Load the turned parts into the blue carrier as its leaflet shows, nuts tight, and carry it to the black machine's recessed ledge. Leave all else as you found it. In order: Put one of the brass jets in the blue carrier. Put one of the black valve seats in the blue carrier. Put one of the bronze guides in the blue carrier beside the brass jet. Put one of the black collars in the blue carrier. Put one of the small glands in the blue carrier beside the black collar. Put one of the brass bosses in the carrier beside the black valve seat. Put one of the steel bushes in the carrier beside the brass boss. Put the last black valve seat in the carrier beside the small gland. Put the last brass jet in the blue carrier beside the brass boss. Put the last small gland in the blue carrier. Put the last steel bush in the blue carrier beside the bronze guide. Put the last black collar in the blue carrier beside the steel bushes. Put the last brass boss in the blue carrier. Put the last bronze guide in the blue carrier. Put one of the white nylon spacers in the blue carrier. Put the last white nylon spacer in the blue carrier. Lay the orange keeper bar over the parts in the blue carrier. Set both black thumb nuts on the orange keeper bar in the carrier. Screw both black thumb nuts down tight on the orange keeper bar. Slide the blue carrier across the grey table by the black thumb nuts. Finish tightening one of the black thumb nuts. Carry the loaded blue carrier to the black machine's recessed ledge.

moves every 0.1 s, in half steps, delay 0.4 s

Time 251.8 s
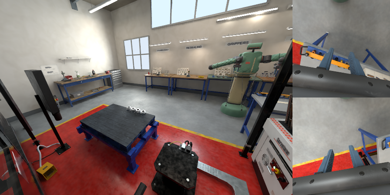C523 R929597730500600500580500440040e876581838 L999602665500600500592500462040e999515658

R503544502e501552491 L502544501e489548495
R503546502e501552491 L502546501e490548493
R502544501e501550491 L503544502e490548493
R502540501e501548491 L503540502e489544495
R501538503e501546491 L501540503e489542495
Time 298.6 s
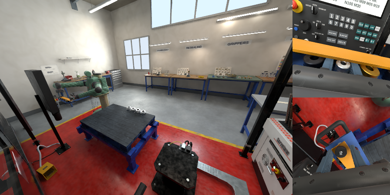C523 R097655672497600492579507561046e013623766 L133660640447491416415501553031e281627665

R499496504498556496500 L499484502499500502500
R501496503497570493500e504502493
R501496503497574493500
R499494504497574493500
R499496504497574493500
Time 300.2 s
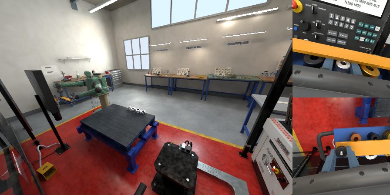C523 R097655672497600492593500462028e013622766 L133660640447491416415501553031e281627665

R500476507
R504456505500498500500
R519434496500488500500
R542426485501476503500e541464460
R566446467501468503500e560472439
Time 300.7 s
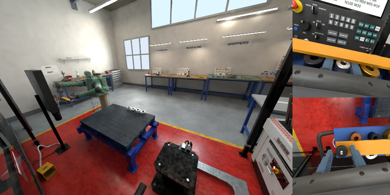C523 R097655671497600492593500462046e013622766 L133660640447491416415501553031e281627665

R584474450501464503500e576486423
R591494443501462503500
R591496443499462504500
R593496444499460504500
R593494444501460503500
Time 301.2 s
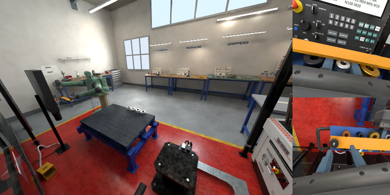C523 R104641668497600492597501476046e020614760 L133660640447491416415501553031e281628665

R596494444501460503500e600498430
R593496444501462503500
R593494444499462504500
R591496443499462504500
R591496443499462502500e609502448
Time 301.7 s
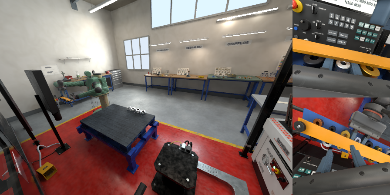C523 R128641652496600493599505511046e041612742 L133660640447491416415501553031e281627665

R591496443499462502500
R594494443499460504500
R590496445499462504500
R585504449501464503500
R569512457499468502500e607512473
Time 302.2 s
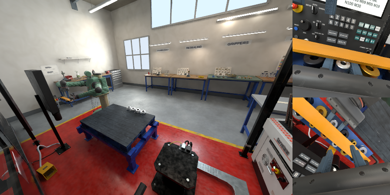C523 R152641637496600493590507544046e066610729 L133660640447491416415501553031e281627665

R546520475499478502500
R518522491
R503516499
hold
hold
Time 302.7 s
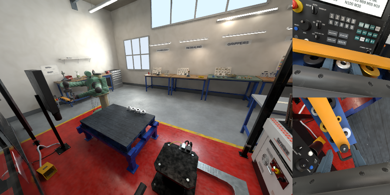C523 R175642623496600493571508570046e094610720 L134660640447491416415501553031e280627665

hold
R498506506
R497518505
R495526504
R496526502
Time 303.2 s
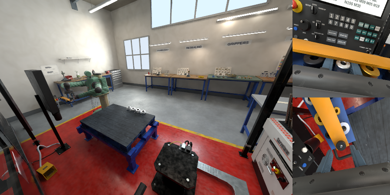C523 R177646621496600492568509573046e096611719 L133660640447491416416501553031e280627665

R498522503
R498514503
R499506504
R499502504
hold
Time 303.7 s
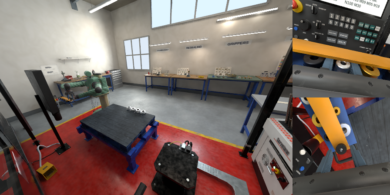C523 R177651621495600492568509573046e095615719 L133660640447491416415501553031e280627665

R501498503500498500470
hold
R499496504
hold
hold
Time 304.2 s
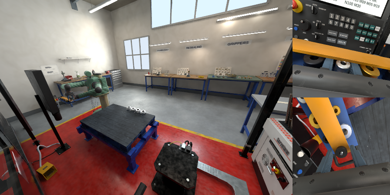C523 R176654621495600492568509573046e094616719 L133660640447491416416501553031e280627665

hold
R499494504498506499500
R499494504497532498500e517506497
R499496504496560495500
R499496504496574495500
